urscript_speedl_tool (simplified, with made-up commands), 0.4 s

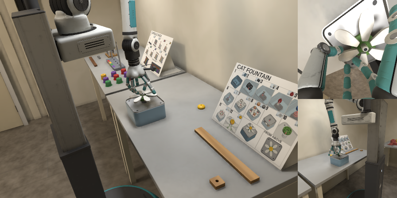R -130 543 1197, 1 100 1, -89 2 -45, 36, tips 0 -29 147, 112 -36 130, 12 17 147, -17 23 147, -86 -28 147. Base. Camera 686, -6 45 89, 99 14 0

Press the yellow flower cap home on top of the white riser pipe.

speedl(in_tool([0.000, -0.002, -0.024, 0.00, 0.00, 0.00]), a=5)
rq_move(197)
set_thumb([0.000, 0.000, 0.000])
set_index([0.000, 0.000, 0.000])
set_middle([0.000, 0.000, 0.000])
set_ring([0.000, 0.000, 0.000])
set_little([0.000, 0.000, 0.000])
set_base([0.000, 0.000, 0.000])
